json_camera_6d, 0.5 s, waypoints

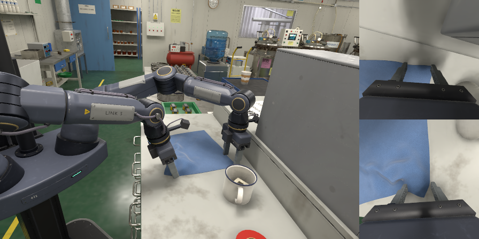R -26 161 677, 27 81 52, 33 43 -84, 62. L 192 141 754, -6 90 43, 33 42 -84, 62. Camera 456, 6 -90 -43
{"right": {"position": [-0.026, 0.161, 0.677], "rotation": [0.907, -0.395, 0.148, 0.326, 0.433, -0.840], "gripper": 0.062}, "left": {"position": [0.192, 0.141, 0.754], "rotation": [0.942, -0.094, 0.323, 0.332, 0.422, -0.844], "gripper": 0.062}}

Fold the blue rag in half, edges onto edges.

{"right": {"position": [-0.027, 0.145, 0.678], "rotation": [0.906, -0.398, 0.147, 0.325, 0.427, -0.844], "gripper": 0.059}, "left": {"position": [0.189, 0.129, 0.752], "rotation": [0.945, -0.092, 0.314, 0.323, 0.424, -0.846], "gripper": 0.059}}
